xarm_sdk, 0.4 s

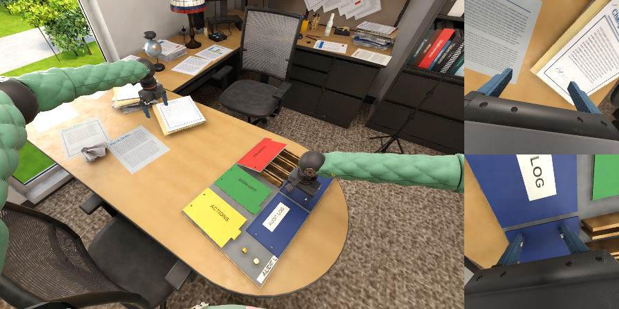R 592 -252 32, 0 0 -100, 64 76 0, 74. L 994 405 152, 0 0 -100, 86 -52 0, 110. Base. Head 2 48. Camera 144 2 783, 66 2 -75, 3 -100 0
right.set_servo_cartesian([592.5, -252.2, 31.7, 180.0, -0.1, 139.9])
right.set_gripper_position(575)
left.set_servo_cartesian([994.3, 405.0, 151.9, 179.8, -0.2, 59.0])
left.set_gripper_position(850)
base.move(0.0, 0.0, 0.0)
head.move(1.8, 47.9)

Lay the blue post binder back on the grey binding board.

right.set_servo_cartesian([593.3, -251.9, 31.5, 180.0, 0.0, 139.9])
right.set_gripper_position(776)
left.set_servo_cartesian([994.4, 405.1, 151.6, 179.8, -0.2, 59.0])
head.move(1.8, 47.8)
